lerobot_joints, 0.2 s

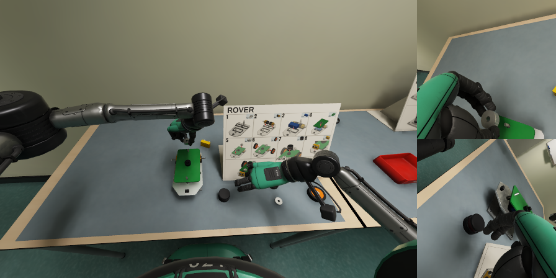R joints -12 49 -2 135 75 -70 -66, 319 -162 882, 27 6 -96, -6 100 5, 80, tips 15 -1 124, 24 94 125, 6 94 126, -10 40 66, -21 39 60. L joints 90 25 -95 105 54 -106 124, 476 67 949, 0 0 -100, -69 -72 0, 19, tips 15 -30 124, 23 -63 125, 6 -64 125, -10 -43 56, -22 -42 51. Torso joints 286. Base. Head -2 42. Camera 118 -3 1341, 68 -2 -73, -3 -100 0
{"right_j1.pos": -12.1, "right_j2.pos": 49.3, "right_j3.pos": -1.6, "right_j4.pos": 134.8, "right_j5.pos": 75.2, "right_j6.pos": -70.3, "right_j7.pos": -66.1, "right_grip.pos": 83, "right_thumb_x.pos": 14.9, "right_thumb_y.pos": -0.9, "right_thumb_z.pos": 124.4, "right_index_x.pos": 23.8, "right_index_y.pos": 94.0, "right_index_z.pos": 125.4, "right_middle_x.pos": 6.1, "right_middle_y.pos": 94.0, "right_middle_z.pos": 125.6, "right_ring_x.pos": -9.7, "right_ring_y.pos": 40.2, "right_ring_z.pos": 65.7, "right_little_x.pos": -21.4, "right_little_y.pos": 38.9, "right_little_z.pos": 59.8, "left_j1.pos": 89.8, "left_j2.pos": 25.1, "left_j3.pos": -95.2, "left_j4.pos": 104.9, "left_j5.pos": 53.8, "left_j6.pos": -106.0, "left_j7.pos": 123.8, "left_grip.pos": 19, "left_thumb_x.pos": 14.6, "left_thumb_y.pos": -29.9, "left_thumb_z.pos": 124.3, "left_index_x.pos": 23.3, "left_index_y.pos": -63.1, "left_index_z.pos": 125.2, "left_middle_x.pos": 5.7, "left_middle_y.pos": -63.8, "left_middle_z.pos": 125.3, "left_ring_x.pos": -9.8, "left_ring_y.pos": -42.6, "left_ring_z.pos": 55.7, "left_little_x.pos": -21.7, "left_little_y.pos": -41.6, "left_little_z.pos": 50.9, "t1.pos": 286.3, "forward.pos": 0.0, "left.pos": 0.0, "turn_left.pos": 0.0, "pan.pos": -1.7, "tilt.pos": 42.5}

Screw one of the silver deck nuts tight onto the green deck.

{"right_j1.pos": -12.0, "right_j2.pos": 49.3, "right_j3.pos": -1.6, "right_j4.pos": 134.7, "right_j5.pos": 75.2, "right_j6.pos": -70.3, "right_j7.pos": -66.1, "right_grip.pos": 83, "right_thumb_x.pos": 15.0, "right_thumb_y.pos": -0.8, "right_thumb_z.pos": 124.4, "right_index_x.pos": 23.8, "right_index_y.pos": 94.2, "right_index_z.pos": 125.4, "right_middle_x.pos": 6.1, "right_middle_y.pos": 94.2, "right_middle_z.pos": 125.6, "right_ring_x.pos": -9.7, "right_ring_y.pos": 40.1, "right_ring_z.pos": 65.0, "right_little_x.pos": -21.6, "right_little_y.pos": 38.8, "right_little_z.pos": 59.4, "left_j1.pos": 88.2, "left_j2.pos": 24.9, "left_j3.pos": -96.0, "left_j4.pos": 104.0, "left_j5.pos": 52.2, "left_j6.pos": -104.4, "left_j7.pos": 124.3, "left_grip.pos": 3, "left_thumb_x.pos": 15.5, "left_thumb_y.pos": -40.1, "left_thumb_z.pos": 121.9, "left_index_x.pos": 22.6, "left_index_y.pos": -58.7, "left_index_z.pos": 123.9, "left_middle_x.pos": 5.6, "left_middle_y.pos": -57.3, "left_middle_z.pos": 123.1, "left_ring_x.pos": -9.9, "left_ring_y.pos": -42.6, "left_ring_z.pos": 55.8, "left_little_x.pos": -20.9, "left_little_y.pos": -40.8, "left_little_z.pos": 51.8, "t1.pos": 286.3, "forward.pos": 0.2, "left.pos": 0.0, "turn_left.pos": 0.0, "pan.pos": -1.7, "tilt.pos": 42.5}
